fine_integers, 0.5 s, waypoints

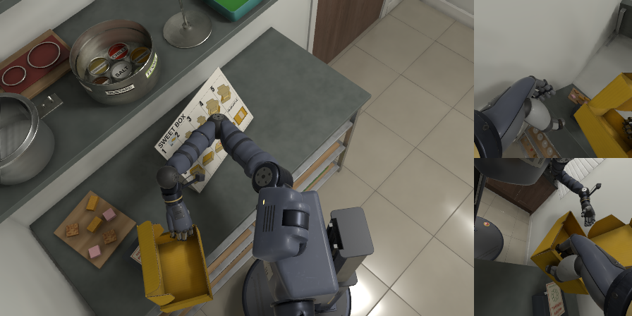R 379 -146 1036, 13 15 -98, -26 96 12, 3, tips 15 36 124, 21 54 125, 1 53 124, -12 52 121, -28 51 108. L 421 251 1080, 20 -90 -38, -98 -18 -8, 57, tips 15 -11 125, 21 -83 125, 4 -83 125, -13 -83 122, -27 -86 109. Base. Camera 139 299 2392, 2 -46 -89, -99 12 -9
37911,-14572,103587,-3792,29640,2067,271,1541,3569,12445,2098,5430,12491,134,5252,12424,-1215,5218,12101,-2765,5141,10847,42107,25126,108016,16300,-14318,11813,5724,1517,-1052,12468,2108,-8279,12507,424,-8272,12537,-1275,-8303,12203,-2734,-8551,10909,0,0,0

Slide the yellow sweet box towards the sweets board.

37821,-14566,103577,-3790,29621,2111,0,1642,7370,10545,1903,3104,11276,530,3851,11623,-1151,4971,11964,-2740,5069,10817,42078,25126,108023,16305,-14319,11819,5719,1501,-1016,12466,2113,-8303,12509,428,-8257,12522,-1280,-8318,12204,-2730,-8556,10906,12,-1,-3188
